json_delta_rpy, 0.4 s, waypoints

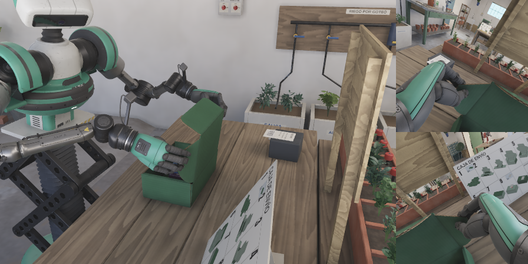R 592 -167 977, 55 67 -50, 79 -61 6, 0, tips 16 37 124, 22 50 125, 6 50 124, -13 49 122, -27 49 109. L 586 160 977, 61 -61 -50, -74 -67 -7, 0, tips 15 -38 123, 20 -51 125, 5 -51 124, -12 -52 121, -27 -49 109. Base. Camera 916 -908 1406, -33 85 -41, 93 36 0

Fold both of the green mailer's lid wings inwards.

{"right": {"position": {"x": -15.6, "y": 11.2, "z": 0.1}, "rotation": {"roll": -0.5, "pitch": 2.2, "yaw": -15.9}, "thumb": {"thumb_x": 3.1, "thumb_y": 32.3, "thumb_z": -16.2}, "index": {"index_x": -3.9, "index_y": -18.8, "index_z": -9.2}, "middle": {"middle_x": -0.4, "middle_y": -7.6, "middle_z": -4.1}, "ring": {"ring_x": 2.0, "ring_y": -7.0, "ring_z": -3.0}, "little": {"little_x": 0.3, "little_y": 0.6, "little_z": -0.1}}, "left": {"position": {"x": -18.0, "y": -16.1, "z": 0.2}, "rotation": {"roll": -1.1, "pitch": 4.1, "yaw": 15.9}, "thumb": {"thumb_x": 4.0, "thumb_y": -31.7, "thumb_z": -16.3}, "index": {"index_x": -1.3, "index_y": 18.6, "index_z": -9.2}, "middle": {"middle_x": -0.1, "middle_y": 6.1, "middle_z": -4.1}, "ring": {"ring_x": 0.5, "ring_y": 3.6, "ring_z": -1.8}, "little": {"little_x": 0.2, "little_y": -0.1, "little_z": 0.0}}}
